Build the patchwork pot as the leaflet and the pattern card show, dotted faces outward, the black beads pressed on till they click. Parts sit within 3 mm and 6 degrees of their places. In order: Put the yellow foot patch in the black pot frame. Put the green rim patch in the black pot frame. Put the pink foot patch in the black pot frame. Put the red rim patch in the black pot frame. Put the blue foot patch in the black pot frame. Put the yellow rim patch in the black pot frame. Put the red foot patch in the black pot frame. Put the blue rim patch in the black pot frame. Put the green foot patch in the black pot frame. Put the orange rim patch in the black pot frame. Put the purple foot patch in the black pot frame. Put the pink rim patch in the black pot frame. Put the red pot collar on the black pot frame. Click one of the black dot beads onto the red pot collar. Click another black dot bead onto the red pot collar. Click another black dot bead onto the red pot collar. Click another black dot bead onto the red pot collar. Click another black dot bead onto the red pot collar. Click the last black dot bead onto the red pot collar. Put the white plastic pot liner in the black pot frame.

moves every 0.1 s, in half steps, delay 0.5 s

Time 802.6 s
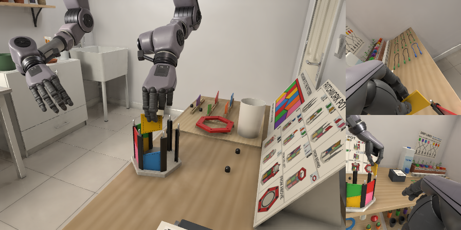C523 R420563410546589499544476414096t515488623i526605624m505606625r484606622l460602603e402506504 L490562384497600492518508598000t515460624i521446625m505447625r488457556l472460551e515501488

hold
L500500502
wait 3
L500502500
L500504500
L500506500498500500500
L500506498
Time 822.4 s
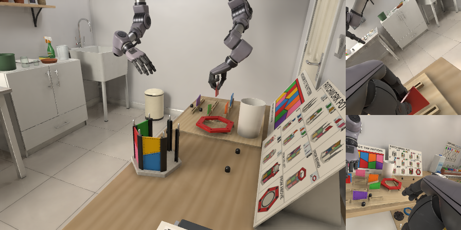C523 R471563531547588499545476414096t515488623i526605624m505606625r484606622l460602603e452506624 L559581530501600500593499462000t515461624i521448625m505447624r488457556l472460551e594494586

L500490500500482500500
L500490500500472500500
L500490500500466500500
L500488500500464502500
L500488500500464502500
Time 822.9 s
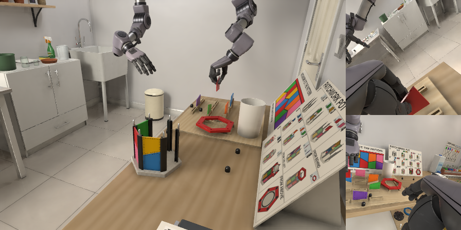C523 R471563531547589499545476414096t515488623i526605624m505606625r484606622l460602603e452506624 L559574530500600500593500463000t515461624i521448625m505447624r488457556l472460551e600490586

L500488500500464500500
L500488502498464500500
L500488500498464500500
L500488500500464500500
L498488498500464500500
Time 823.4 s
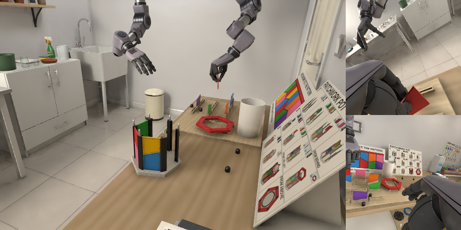C523 R471563531547588499545476414096t515488623i526605624m505606625r484606622l460602603e452506624 L559571530500600500600500491000t515461624i521448625m505447624r488457556l472460551e606484590

L500488498498464500500
L498488498498464500500
L498488496500464500500
L497488494500464500500
L497488492498464500500
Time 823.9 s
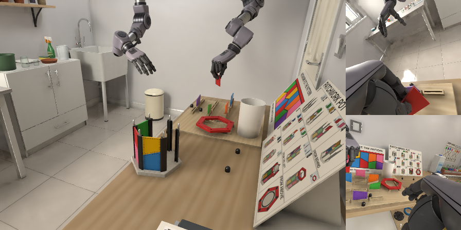C523 R471563531547588499545476414096t515488623i526605624m505606625r484606622l460602603e452506624 L559568530500600501597500525000t515461624i521448625m505447624r488457556l472460551e611479596

L497490492498464500500
L497492492500464500500
L497494492500464498500
L495494490500462498500
L495496490500462500500
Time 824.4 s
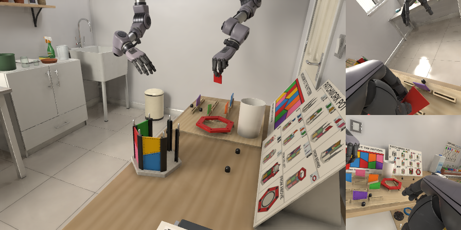C523 R471563531547589499545476414096t515488623i526605624m505606625r484606622l460602603e452506624 L559564528500600500583500556000t515461624i521448625m505447624r488457556l472460551e610477604

L497496490498464500500
L497496490498464498500
L495496490500464498500
L495498488500464500500
L497498488500464500500
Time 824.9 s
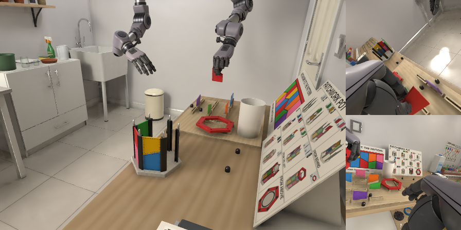C523 R471563531546589499545476414096t515488623i526605624m505606625r484606622l460602603e452506624 L558562526500600501558500582000t515461624i521448625m505447624r488457556l472460551e602481613

L495496486500464500500
L493496489500464500500
L495496488500464498500
L495498488500464498500
L495498488500464500500
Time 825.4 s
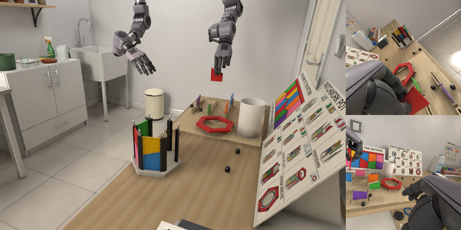C523 R471563531546589499545476414096t515488623i526605624m505606625r484606622l460602603e452506624 L557561523500600500527500596000t515461624i521448625m505447624r488457556l472460551e590487619

L495496488500464500500
L495496488500464498500
L495496488500464498500
L495498488500464500500
L497498488500464500500
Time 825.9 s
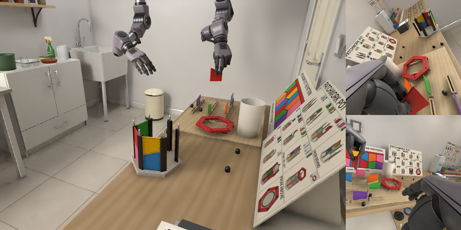C523 R471563531546589499545476414096t515488623i526605624m505606625r484606622l460602603e452506624 L556560520500600500493500600000t515461624i521448625m505447624r488457556l472460551e577493620

L497498488500464498500
L495496488500464498500
L495496486500464500500
L497498488500464500500
L497496488500466500500
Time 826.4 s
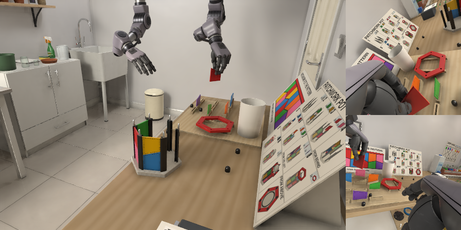C523 R471563531546589499545476414096t515488623i526605624m505606625r484606622l460602603e452506624 L554559517499600500459500591000t515461624i521448625m505447624r488457556l472460551e564498618

L495496490500472500500
L495498492500478498500
L498498496500484498500
L500498498500492500500
L500500498502498500500
